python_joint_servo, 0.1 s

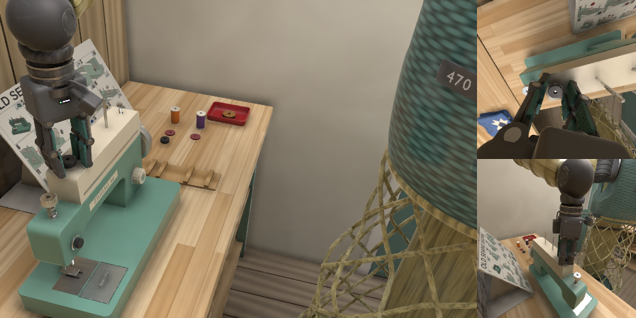R joints 106 67 55 120 85 69 -55, 598 -358 268, 0 0 -100, -95 -30 0, 35. Torso joints 844. Base. Camera 634 264 694, -41 -70 -58, -89 45 9
arm.servo_j([1.842, 1.173, 0.959, 2.102, 1.478, 1.210, -0.964])
arm.gripper.move(0.035)
torso.move(0.844)
base.move(0.000, 0.000, 0.000)

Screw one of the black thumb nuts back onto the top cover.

arm.servo_j([1.880, 1.171, 0.935, 2.107, 1.495, 1.213, -1.394])
torso.move(0.835)
